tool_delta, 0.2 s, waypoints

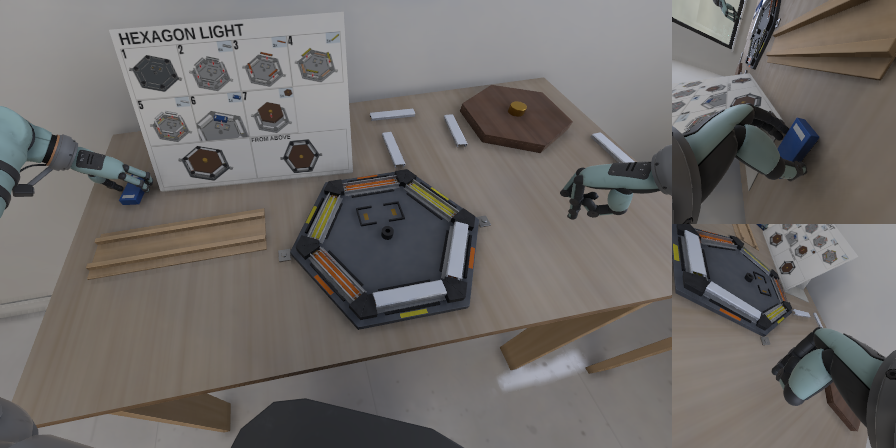R 364 398 305, 1 100 0, -72 1 70, 0, tips 18 37 67, 15 38 104, 5 37 62. L -450 480 458, 0 96 29, -100 1 -2, 45, tips 12 -10 104, 18 -68 105, 3 -69 105. Base. Head 12 46. Camera 498, -2 81 59, 100 3 0

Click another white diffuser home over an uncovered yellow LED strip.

R500500500499500499500t501501500i500501501m500499500 L500498500500500500499t500498500i500500500m500501500 B500500500
